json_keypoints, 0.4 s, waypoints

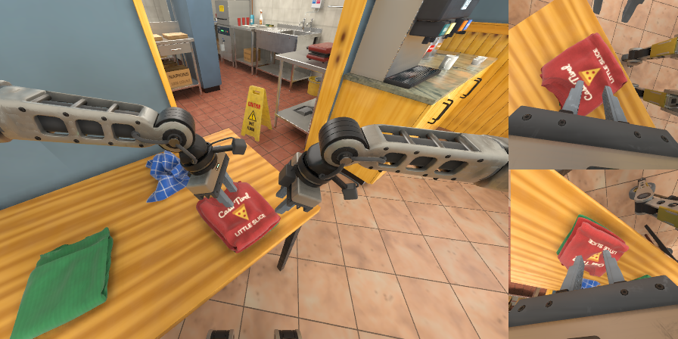R 362 -67 172, 11 33 -94, -99 14 -6, 34. L 380 61 173, 2 -35 -94, -99 12 -7, 34. Base. Head 0 45. Camera 121 0 526, 71 0 -71, 0 -100 0
{"right": {"points": [349.6, -106.8, 284.3, 389.0, -70.3, 173.7, 335.7, -62.9, 170.3]}, "left": {"points": [377.1, 103.0, 285.4, 353.1, 64.7, 171.0, 407.0, 58.3, 174.8]}, "base": [0.0, 0.0, 0.000], "head": [-0.001, 0.786]}

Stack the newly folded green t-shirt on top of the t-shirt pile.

{"right": {"points": [349.2, -106.9, 284.4, 389.0, -70.4, 173.9, 335.2, -62.9, 170.4]}, "left": {"points": [377.0, 102.8, 285.5, 353.0, 64.7, 171.0, 406.8, 58.2, 174.8]}, "base": [0.0, 0.0, 0.242]}
